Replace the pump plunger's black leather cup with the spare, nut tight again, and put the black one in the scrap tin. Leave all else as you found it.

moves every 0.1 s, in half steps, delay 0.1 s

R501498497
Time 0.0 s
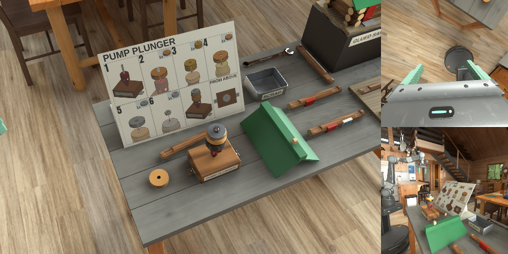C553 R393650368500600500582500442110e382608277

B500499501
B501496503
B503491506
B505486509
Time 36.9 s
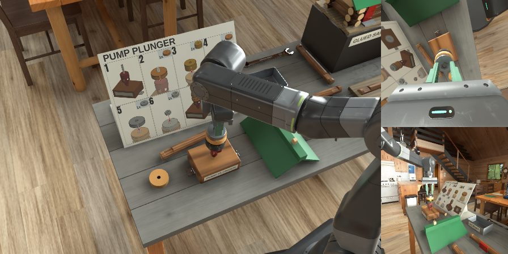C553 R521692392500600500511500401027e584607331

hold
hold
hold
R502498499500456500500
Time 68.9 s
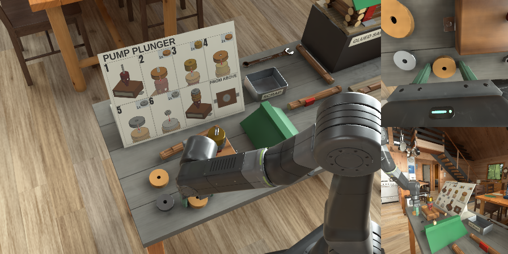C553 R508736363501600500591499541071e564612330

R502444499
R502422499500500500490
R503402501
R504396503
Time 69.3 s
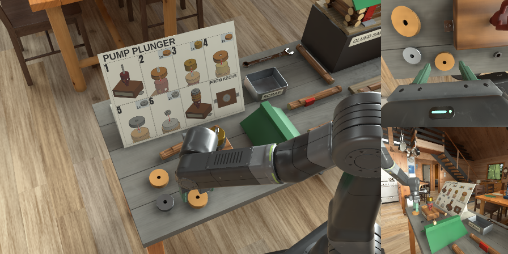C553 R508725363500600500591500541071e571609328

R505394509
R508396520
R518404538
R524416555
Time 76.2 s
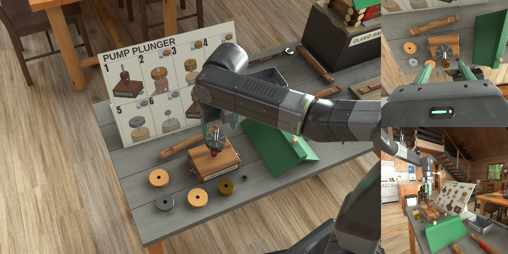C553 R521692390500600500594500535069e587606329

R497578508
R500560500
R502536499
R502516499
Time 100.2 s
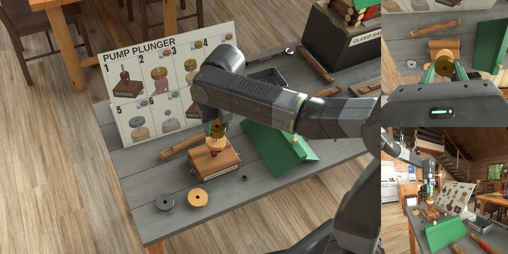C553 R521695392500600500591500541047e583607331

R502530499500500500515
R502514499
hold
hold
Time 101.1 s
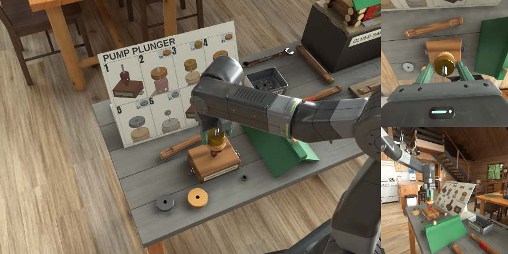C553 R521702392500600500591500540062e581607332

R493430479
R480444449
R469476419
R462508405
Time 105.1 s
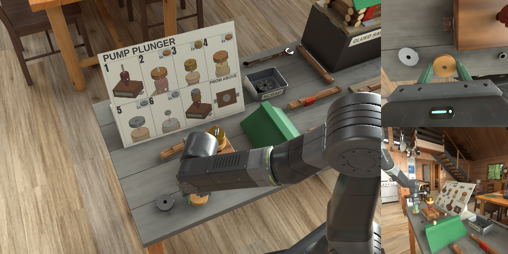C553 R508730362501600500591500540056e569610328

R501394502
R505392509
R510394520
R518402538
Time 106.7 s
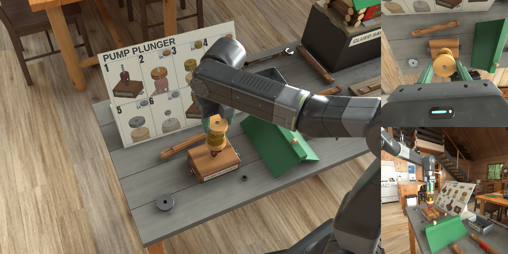C553 R521689392500600500591500541056e585606330

R501522497
R502522499
R502526499
R502528499
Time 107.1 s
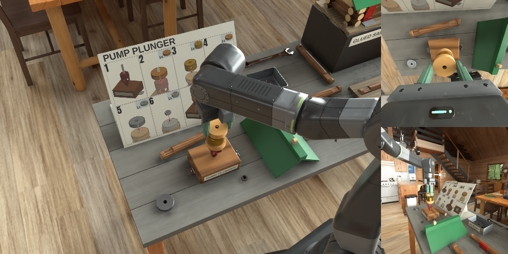C553 R521694392500600500591500541056e584607331

R502528499
R502522499500500500515
R502514499
hold
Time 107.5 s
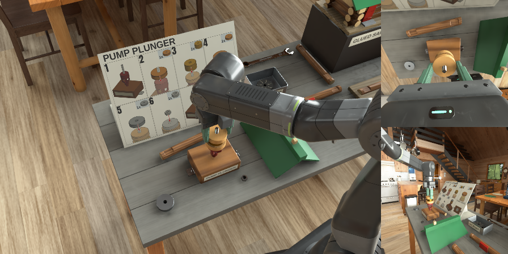C553 R521700392501600500591500541056e582607332

hold
hold
hold
R500486500
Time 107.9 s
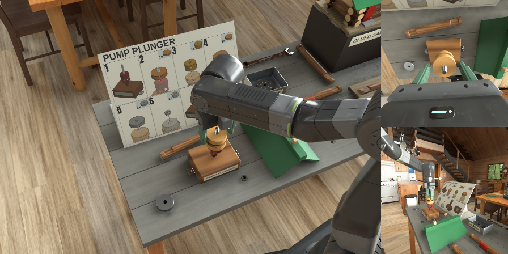C553 R521701392501600500591500541071e582607332

R499470498500500500493
R489450488
R475440474
R451454453
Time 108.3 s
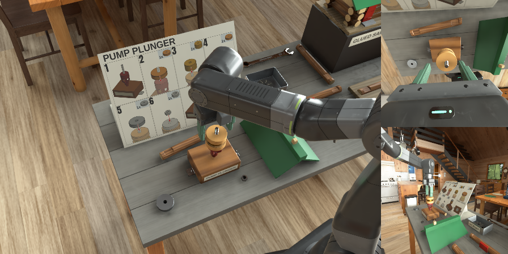C553 R519693390501600500591500541071e583607331

R431480437
R422500428
R421510426
R424522427
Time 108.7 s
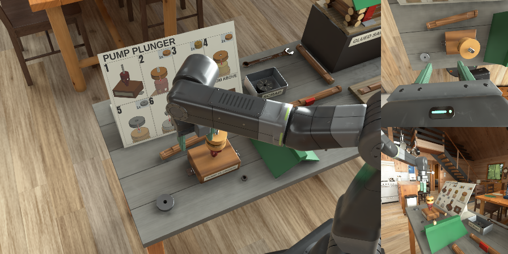C553 R504689377501600500591499541064e580607329

R428538431
R436556441
R447574451499500503500
R465590467
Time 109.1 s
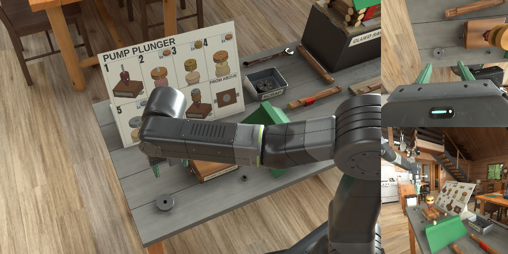C553 R489699363501600500591499541064e570609327

R482600482
R494598492
R501588497
R503562501
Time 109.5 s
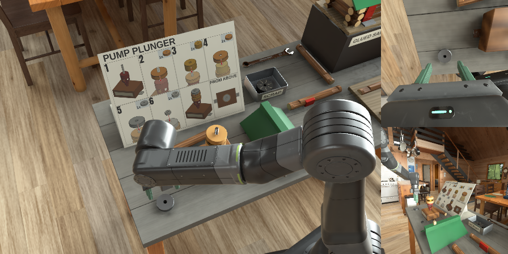C553 R485720359501600500591500541064e559613328

R503538501
R504516500
R504504500
hold
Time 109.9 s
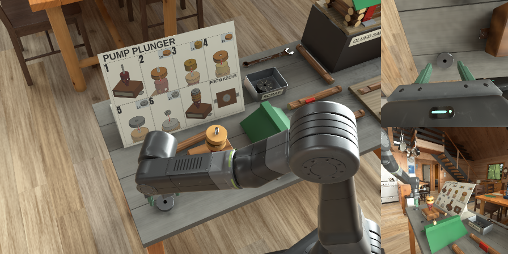C553 R485727359500600500591500541064e555615329

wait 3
R503498501
hold
hold
R503506501
R503516501
R502528499
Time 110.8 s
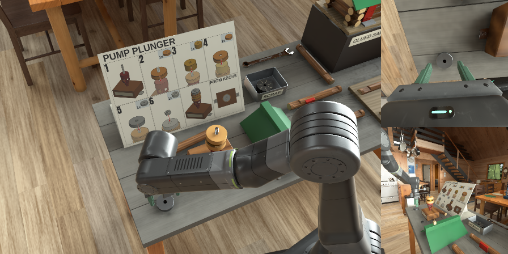C553 R485728360500600500591500541064e554615329

R502536499
R502532499
R503522501
hold
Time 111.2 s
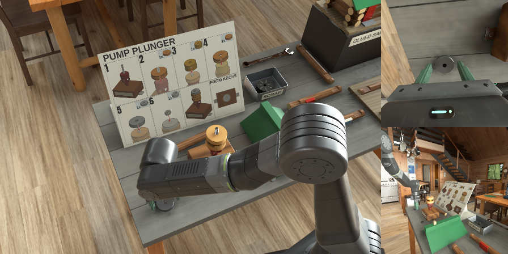C553 R485735359500600500591500541064e551617330

hold
hold
R502498499500500500470
hold
hold
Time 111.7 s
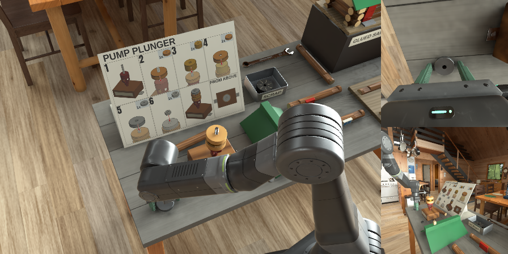C553 R485736359500600500591500541064e550618330

hold
R503500501
hold
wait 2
R503486501
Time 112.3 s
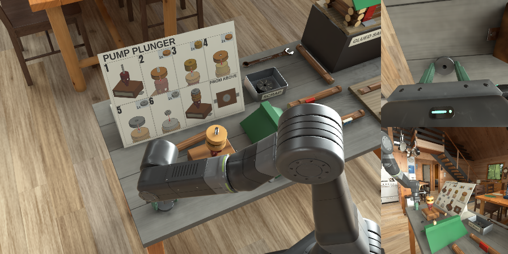C553 R485736359500600500591500541049e550618330

R503468501
R502440499
R502414499
R503396501
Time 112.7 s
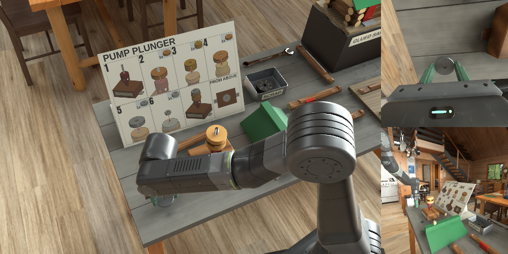C553 R485727359500600500591500541049e554616329

R505390502
R514390509
R524394521
R540406538
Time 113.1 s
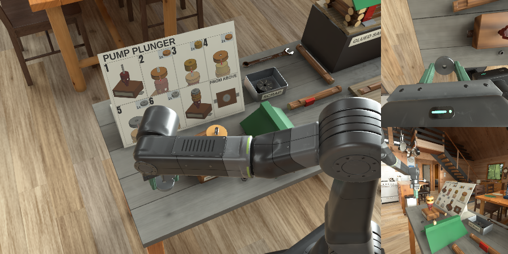C553 R487704361500600500591500541049e565611327

R556420552
R569440563
R577460570
R581476573
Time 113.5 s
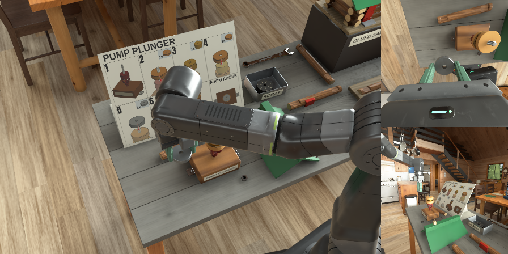C553 R499689373500600500591500541049e576608328

R582486575
R577498570
R568506562
R547512543
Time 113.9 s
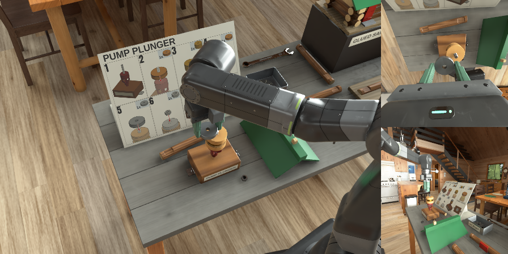C553 R516687388500600499591501541049e584606329

R527516522
R511512508
hold
hold
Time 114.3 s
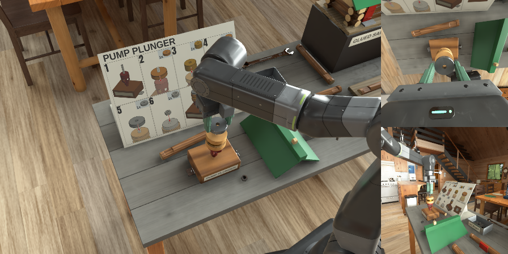C553 R521689393500600500591500541049e585606330

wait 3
R500500500
hold
hold
R501498497
hold
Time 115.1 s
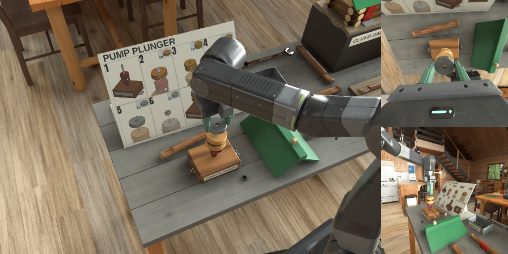C553 R520689393500600500591500541049e584606330

hold
R502504499
R502510499
R502518499
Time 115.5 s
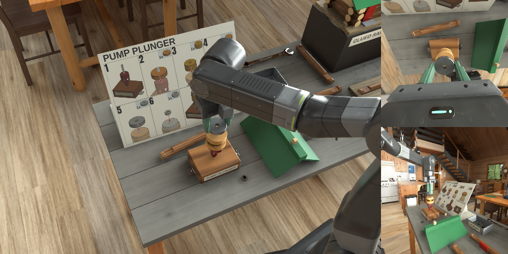C553 R520690392500600500591500541049e584606330

R502522499
R502522499
R502520499500500500515
R502512499
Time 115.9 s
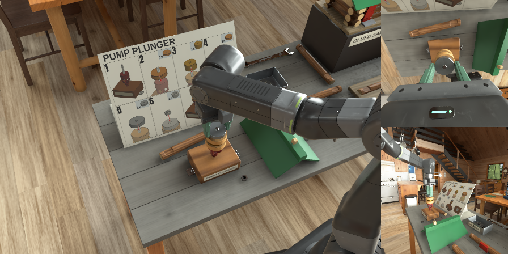C553 R520695392500600500591500541049e583607331

hold
hold
hold
hold
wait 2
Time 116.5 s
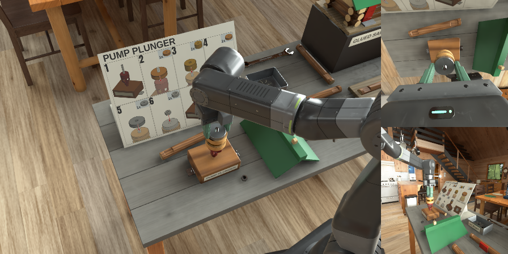C553 R521696392500600500591500541050e583607331

hold
hold
R500486500
R505472497500500500466
R527464486
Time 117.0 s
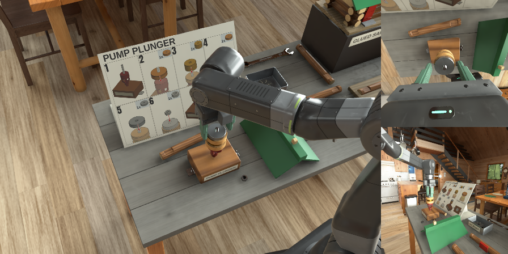C553 R520695392500600500591500541064e583607331

R551466472500498500500
R573488458
R582520450500498500500
R575556457500498500500
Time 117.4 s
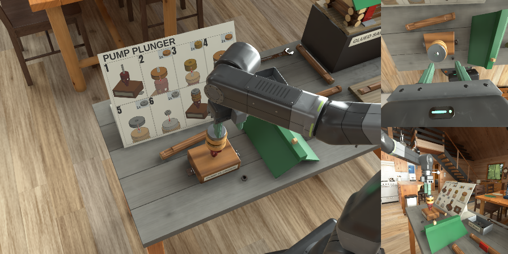C553 R530690387500600500591500542041e593605325

R558582468500498500500
R533598481
R517604489500498500500
R507600496
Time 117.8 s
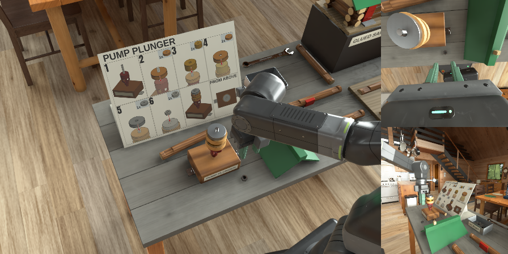C553 R542706380500600500590500543030e599605321

R502590499
R500566500
R502540499
R502516499
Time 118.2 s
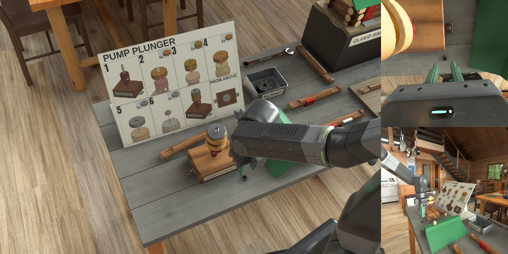C553 R543725379500600500590500543030e590606327

hold
hold
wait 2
R500504500500504500500
R500510500500506500500
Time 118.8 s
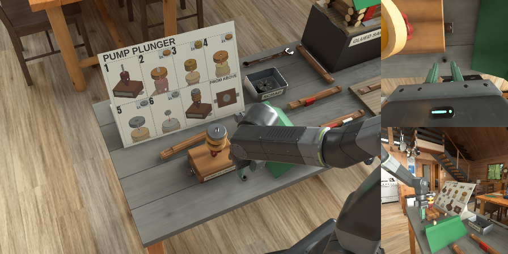C553 R543727379500600500590500543030e588606328

R500526500500506500500
R502540499500506500500
R500540500
R500526500
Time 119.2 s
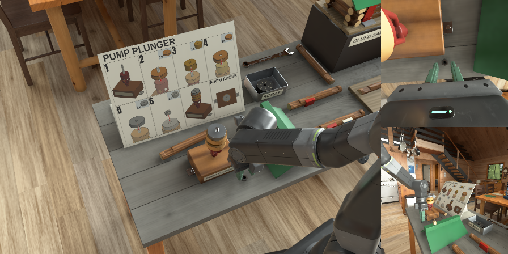C553 R543732379500600500592500539030e584606331

R500512500
hold
hold
R502500499500500500470
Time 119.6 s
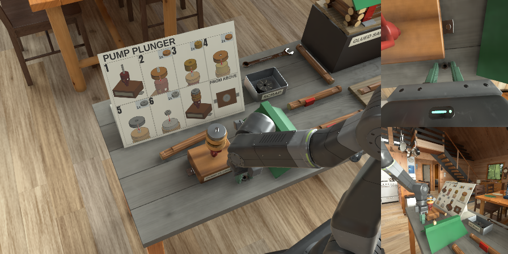C553 R543736379500600500592500539030e582607333

hold
hold
hold
hold
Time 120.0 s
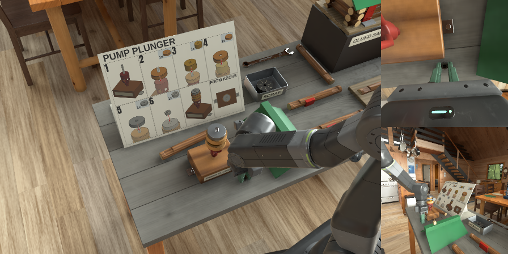C553 R543736379500600500592500539016e582607333

hold
R501486502
R501470502500498500500
R502452499500492500500
R499440498500484500500
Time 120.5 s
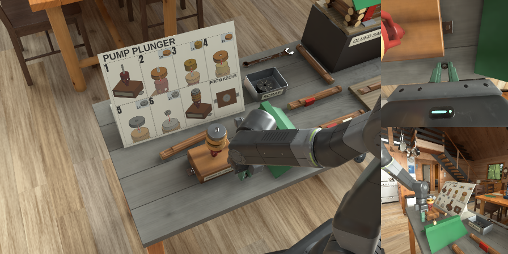C553 R543732379500600500592500540016e584607331

R500436500500474500500
R498440501500464500500
R498442501500462500500
R496442502499462498500
